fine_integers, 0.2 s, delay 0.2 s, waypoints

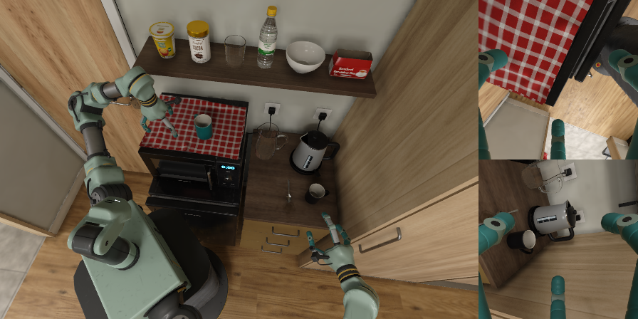R 558 -269 369, 48 81 -35, 77 -19 60, 101, tips 0 -58 147, 50 29 146, -51 29 146. L 332 397 417, 13 1 -99, 14 -99 1, 115, tips 0 65 146, 57 -33 147, -56 -33 147. Camera 174 -247 1173, 34 39 -86, 79 -62 3
55793,-26870,36880,-15696,-18598,-16674,10052,0,-5843,14656,4996,2900,14645,-5090,2902,14639,33250,39676,41686,31249,2235,2069,11488,0,6521,14645,5692,-3291,14689,-5643,-3299,14695

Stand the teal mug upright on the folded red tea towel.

55711,-26746,36944,-15731,-18550,-16636,10153,0,-5846,14660,5011,2862,14634,-5056,2893,14640,26008,43557,41289,29521,4763,3035,11537,0,6499,14633,5718,-3312,14684,-5678,-3308,14690
